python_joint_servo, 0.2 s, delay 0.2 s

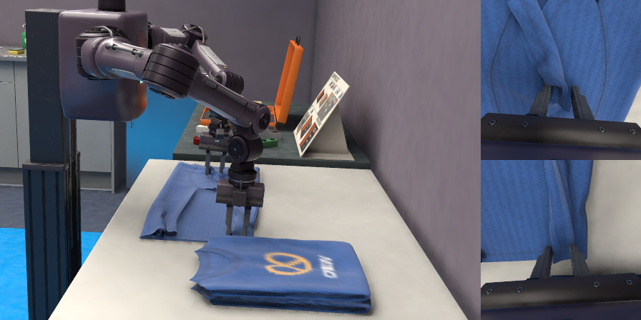R joints 93 53 -117 109 -67 -4 -125, 408 -243 826, -5 0 -100, 100 -1 -5, 28. L joints 88 66 -115 124 -71 -12 55, 320 262 827, -8 0 -100, -100 0 8, 32. Torso joints 730. Base. Camera 434 -1697 1387, -2 97 -26, 100 3 4
right.servo_j([1.617, 0.919, -2.047, 1.899, -1.173, -0.074, -2.180])
right.gripper.move(0.028)
left.servo_j([1.531, 1.157, -1.999, 2.166, -1.231, -0.201, 0.968])
left.gripper.move(0.032)
torso.move(0.730)
base.move(0.000, 0.000, 0.000)

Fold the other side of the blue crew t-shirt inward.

right.servo_j([1.608, 0.911, -2.047, 1.893, -1.196, -0.036, -2.176])
left.servo_j([1.519, 1.165, -2.002, 2.188, -1.247, -0.190, 0.984])
